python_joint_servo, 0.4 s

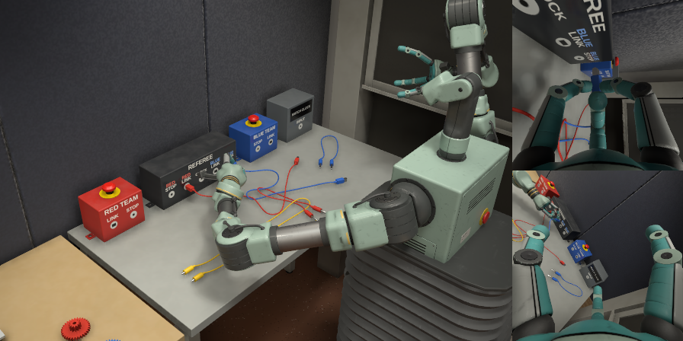R joints 161 4 106 142 26 140 38, 347 -310 386, 82 56 -7, 55 -75 36, 142, tips 0 -82 147, 71 41 147, -71 41 147. L joints 68 42 -81 88 -45 5 -42, 682 87 102, 65 -75 -15, 37 14 92, 15, tips 0 12 140, 9 -11 146, 18 11 96. Torso joints 279. Base. Camera -407 1164 1027, 58 -63 -53, -73 -68 1
right.servo_j([2.812, 0.070, 1.854, 2.480, 0.457, 2.450, 0.664])
right.gripper.move(0.142)
right.move_thumb(0.000, -0.082, 0.147)
right.move_index(0.071, 0.041, 0.147)
right.move_middle(-0.071, 0.041, 0.147)
left.servo_j([1.192, 0.733, -1.420, 1.531, -0.781, 0.082, -0.735])
left.gripper.move(0.015)
left.move_thumb(0.000, 0.012, 0.140)
left.move_index(0.009, -0.011, 0.146)
left.move_middle(0.018, 0.011, 0.096)
torso.move(0.279)
base.move(0.000, 0.000, 0.000)

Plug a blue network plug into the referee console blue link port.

left.servo_j([1.187, 0.737, -1.430, 1.526, -0.752, 0.047, -0.699])
left.gripper.move(0.001)
left.move_thumb(0.000, 0.005, 0.135)
left.move_index(0.001, 0.000, 0.140)
